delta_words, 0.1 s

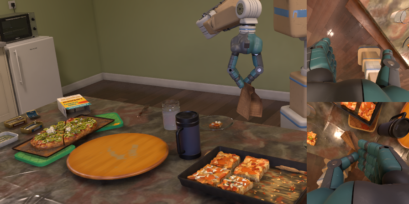R 304 455 1555, -11 99 -11, -97 -8 21, 0, tips 0 -9 177, 43 11 182, 14 11 182, -14 11 182, -43 11 182. L 1079 441 1455, 0 100 0, -99 0 -13, 156, tips 0 97 180, 43 -93 183, 14 -93 183, -14 -93 183, -43 -93 183. Camera 728, -3 31 95, 100 9 0

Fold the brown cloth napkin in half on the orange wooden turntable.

R left 40 up 31 away 2 tipnear 1 ccw 6 tipleft 3t500515493i500494498m500494498r500494498l500494498 L right 0
